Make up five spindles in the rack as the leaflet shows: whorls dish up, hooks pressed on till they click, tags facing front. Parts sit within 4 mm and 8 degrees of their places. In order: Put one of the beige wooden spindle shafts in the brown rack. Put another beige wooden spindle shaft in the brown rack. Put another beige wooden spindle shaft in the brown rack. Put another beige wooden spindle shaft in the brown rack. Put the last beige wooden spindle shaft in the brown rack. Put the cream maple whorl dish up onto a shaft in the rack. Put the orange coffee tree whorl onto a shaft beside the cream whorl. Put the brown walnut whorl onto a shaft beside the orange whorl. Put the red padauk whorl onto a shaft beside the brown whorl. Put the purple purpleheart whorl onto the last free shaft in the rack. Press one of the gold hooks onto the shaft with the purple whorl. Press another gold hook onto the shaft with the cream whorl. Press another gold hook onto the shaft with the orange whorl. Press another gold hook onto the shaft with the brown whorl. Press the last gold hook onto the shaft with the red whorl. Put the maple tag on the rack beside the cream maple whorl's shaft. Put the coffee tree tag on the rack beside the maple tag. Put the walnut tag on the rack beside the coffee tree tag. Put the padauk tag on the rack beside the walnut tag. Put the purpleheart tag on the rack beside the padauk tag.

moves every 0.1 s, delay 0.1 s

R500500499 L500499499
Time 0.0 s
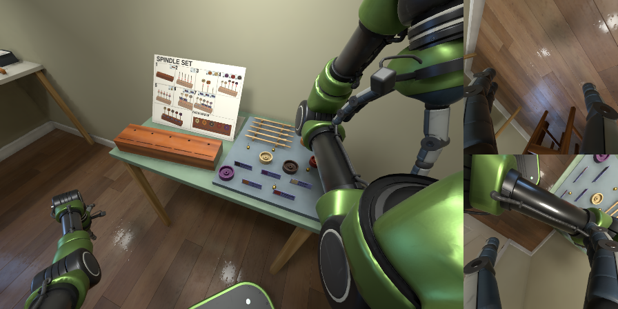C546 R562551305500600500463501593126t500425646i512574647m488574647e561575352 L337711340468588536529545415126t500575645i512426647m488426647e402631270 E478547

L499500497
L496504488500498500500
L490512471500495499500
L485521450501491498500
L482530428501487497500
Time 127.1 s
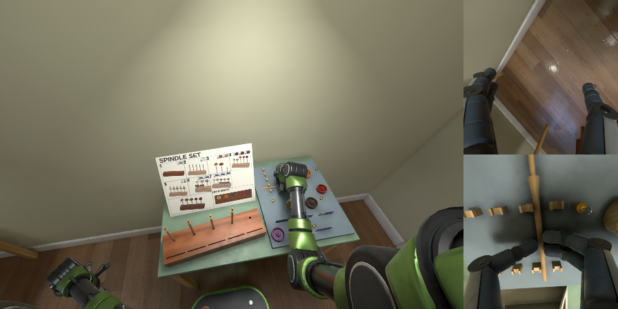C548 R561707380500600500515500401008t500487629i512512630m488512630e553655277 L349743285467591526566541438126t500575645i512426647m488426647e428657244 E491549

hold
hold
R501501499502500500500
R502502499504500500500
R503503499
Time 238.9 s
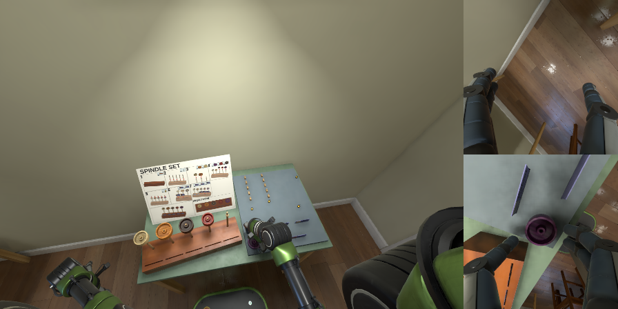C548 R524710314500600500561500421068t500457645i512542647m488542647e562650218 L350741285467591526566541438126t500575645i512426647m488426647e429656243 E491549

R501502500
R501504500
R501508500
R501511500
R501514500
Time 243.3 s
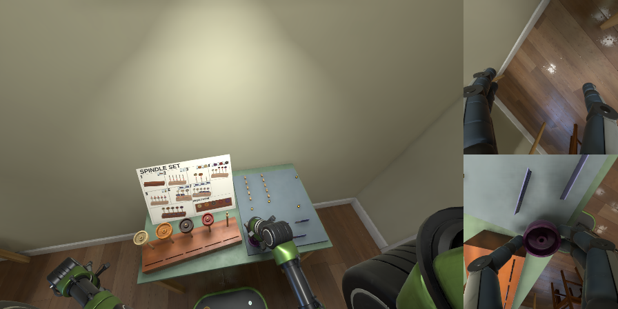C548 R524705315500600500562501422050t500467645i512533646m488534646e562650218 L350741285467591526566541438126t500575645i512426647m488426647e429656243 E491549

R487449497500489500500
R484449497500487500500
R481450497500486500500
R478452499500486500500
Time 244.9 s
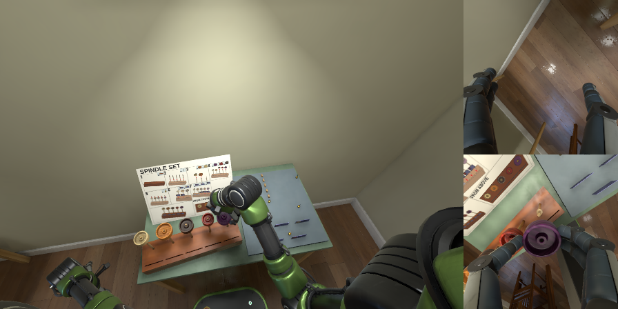C548 R492665323500600500592500462050t500467645i512533646m488534646e548657256 L350741285467591526566541438126t500575645i512426647m488426647e429656243 E491549

R501499499500500501500
hold
hold
hold
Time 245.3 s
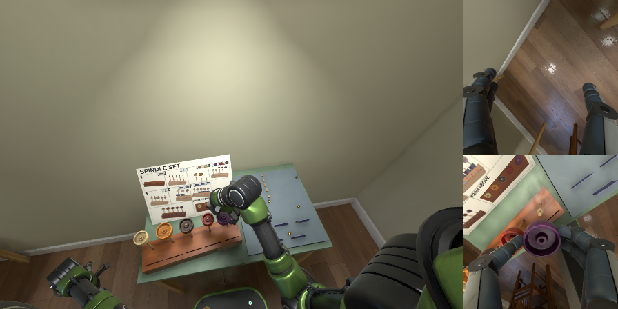C548 R491665323500600500593500462050t500467645i512533646m488534646e548657256 L350741285467591526566541438126t500575645i512426647m488426647e429656243 E491549

R502500501
R503501504
R505502509
R507503513
R508503516
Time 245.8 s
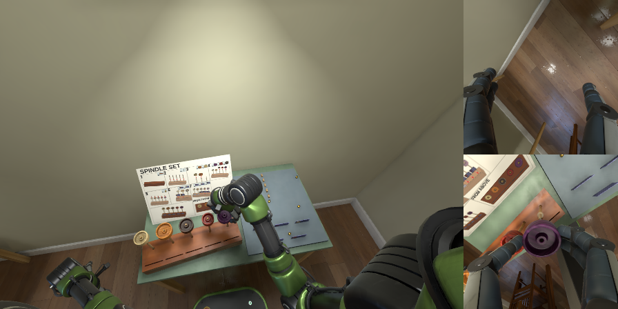C548 R492666325500600500592501462050t500467645i512533646m488534646e548657256 L350741285467591526566541438126t500575645i512426647m488426647e429656243 E491549

R508504516
R506504512
R504504506
hold
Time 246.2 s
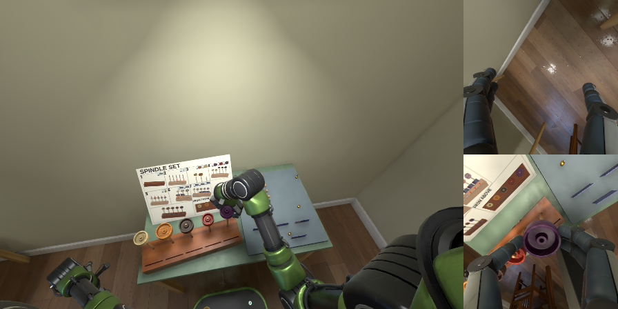C548 R494667330499600500593500462050t500467645i512533646m488534646e547656259 L350741285467591526566541438126t500575645i512426647m488426647e429656243 E491549

hold
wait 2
R501500499
R501501499
R501502499
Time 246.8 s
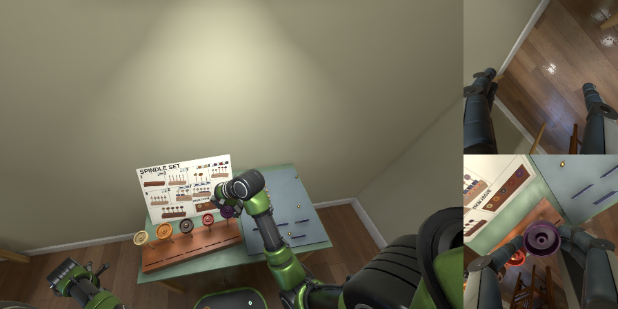C548 R495668330500600500593501462050t500467645i512533646m488534646e547656259 L350741285467591526566541438126t500575645i512426647m488426647e429656243 E491549

R501502499
R501502499
R501502499
R501502499
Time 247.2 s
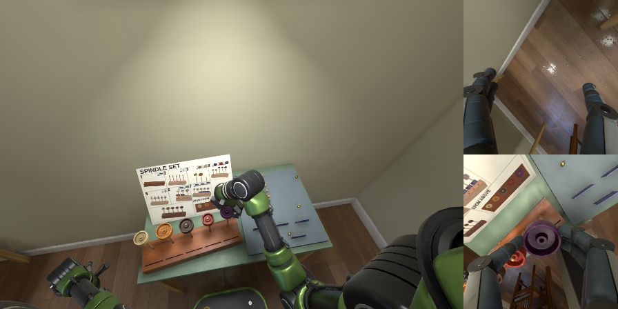C548 R494669330500600500593501462050t500467645i512533646m488534646e547656258 L350741285467591526566541438126t500575645i512426647m488426647e429656243 E491549

R501502499
R501502499
R501502499
R501503499
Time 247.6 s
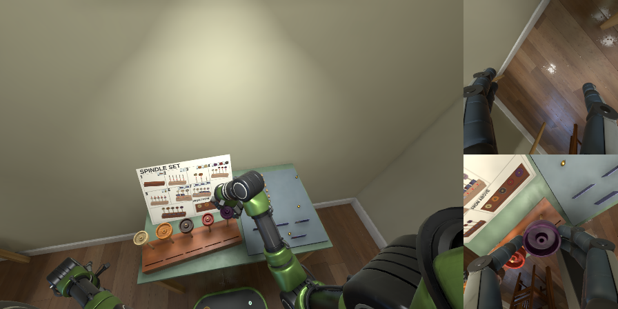C548 R494670330500600500593501462050t500467645i512533646m488534646e548656258 L350741285467591526566541438126t500575645i512426647m488426647e429656243 E491549

R501505500
R501505500
R501505499
R501504499
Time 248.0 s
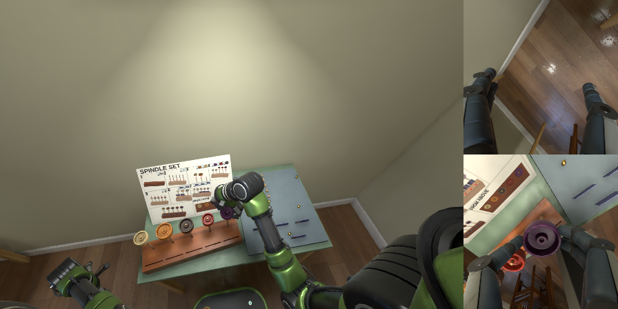C548 R494671331500600500593501462050t500467645i512533646m488534646e548657257 L350741285467591526566541438126t500575645i512426647m488426647e429656243 E491549

R501505499
R501505499
R501505499
R501504499
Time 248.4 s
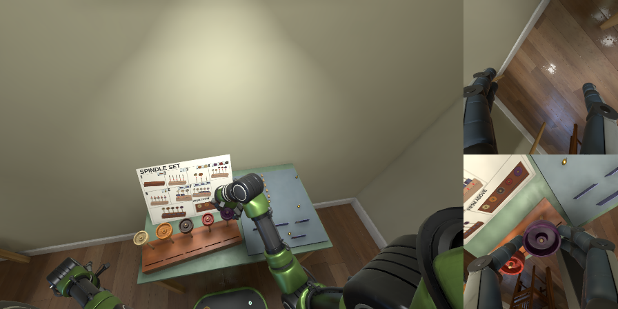C548 R494673331500600500593500462050t500467645i512533646m488534646e548657256 L350741285467591526566541438126t500575645i512426647m488426647e429656243 E491549

R501504499
R501503498
R501503499
R501503499
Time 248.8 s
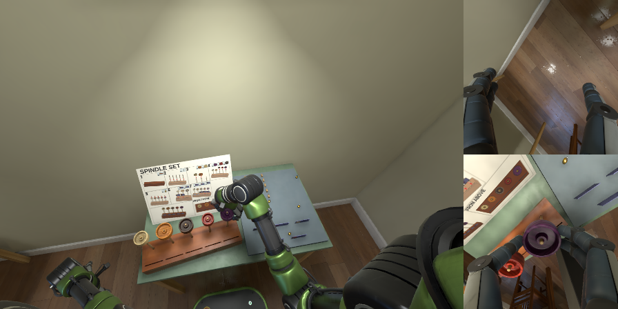C548 R494675330500600500593501462050t500467645i512533646m488534646e549657256 L350741285467591526566541438126t500575645i512426647m488426647e429656243 E491549

hold
R501499499
hold
hold
hold
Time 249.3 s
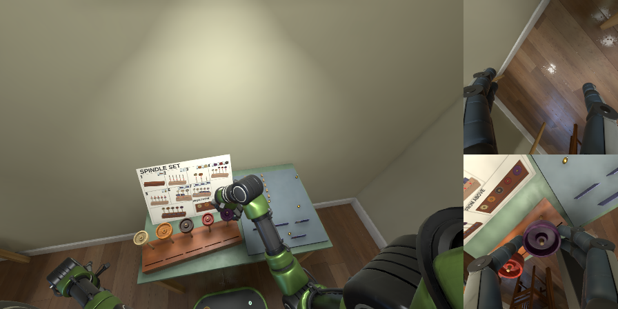C548 R494675331500600500593500462050t500467645i512533646m488534646e549657256 L350741285467591526566541438126t500575645i512426647m488426647e429656243 E491549

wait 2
Rt500509499i500492499m500492499
Rt500503500i500497500m500497500
Rt500499500i500501500m500501500
Rt500498500i500502500m500502500
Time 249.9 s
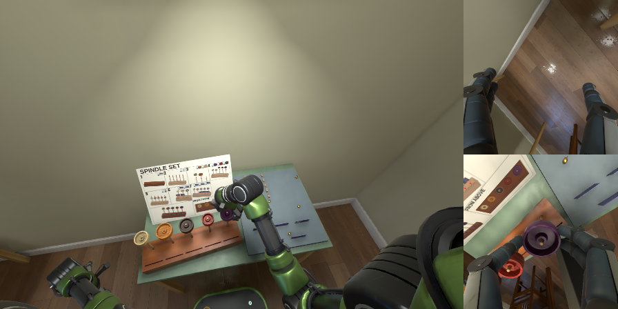C548 R494675330500600500593501462050t500466645i512533646m488534646e549657255 L350741285467591526566541438126t500575645i512426647m488426647e429656243 E491549

R501500499t500497500i500503500m500503500
Rt500496500i500504500m500504500
Rt500494500i500506500m500505500
hold
hold
